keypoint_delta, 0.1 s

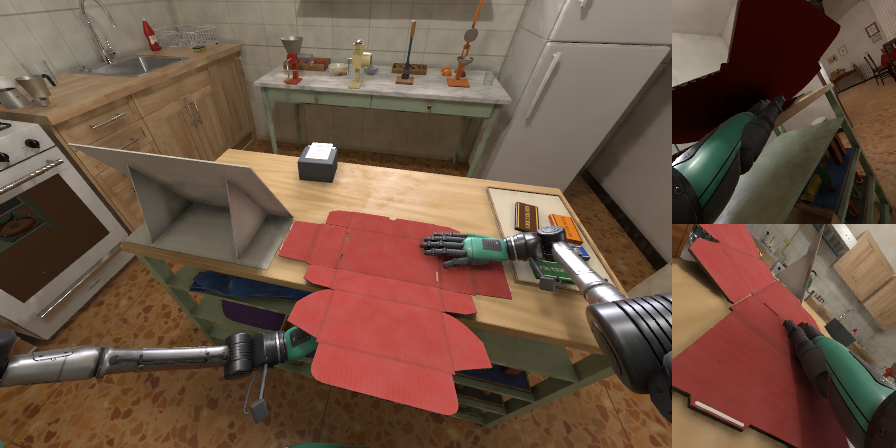R 311 569 420, -36 92 16, -90 -39 20, 31, tips 55 104 74, 27 145 94, 4 155 100, -18 145 97, -40 123 85. L 25 571 214, 71 70 10, -65 70 -31, 28, tips 55 -104 74, 27 -143 97, 4 -151 105, -17 -144 99, -40 -123 85. Base. Head 4 39. Camera 1337, 0 69 72, 100 0 0

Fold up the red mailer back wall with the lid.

R497511501499497501524512495t501498503i501492508m501492509r501498502l500500500 L514465515471519497484523504t500500500i500500500m500497496r500499499 B500500500 E500500
